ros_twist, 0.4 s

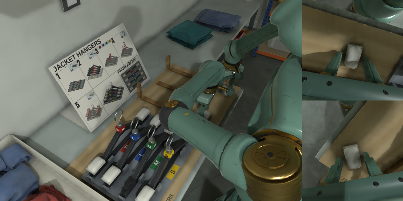R 333 -355 33, 1 0 -100, 57 82 0, 50. L 355 -165 34, 0 0 -100, -5 100 0, 50. Base. Camera 132 580 807, 40 -60 -69, -84 -54 -1

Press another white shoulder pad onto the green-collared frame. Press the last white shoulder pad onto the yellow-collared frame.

right_twist: {linear: {x: -0.002, y: -0.001, z: -0.017}, angular: {x: 0.00, y: 0.00, z: 0.00}}
right_gripper: {position: 0.050}
left_twist: {linear: {x: -0.002, y: 0.001, z: -0.020}, angular: {x: 0.00, y: 0.00, z: 0.00}}
left_gripper: {position: 0.050}
cmd_vel: {linear: {x: 0.000, y: 0.000}, angular: {z: 0.000}}
